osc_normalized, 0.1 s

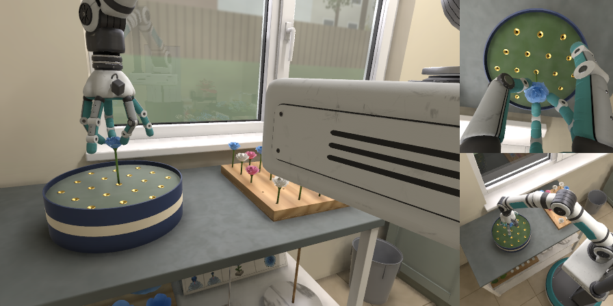R 644 211 202, 0 0 -100, 86 51 0, 39, tips 0 -26 146, 89 -29 145, 17 22 147, -17 23 146, -89 -29 145. Base. Camera 8 370 347, 76 -59 -28, -61 -79 3

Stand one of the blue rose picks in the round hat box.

[-0.003, 0.001, -0.010, 0.000, 0.000, 0.000, 0.70, 0.000, 0.000, 0.000, 0.000, 0.000, 0.000, 0.000, 0.000, 0.000, 0.000, 0.000, 0.000, 0.000, 0.000, 0.000, 0.000, 0.000, 0.000]
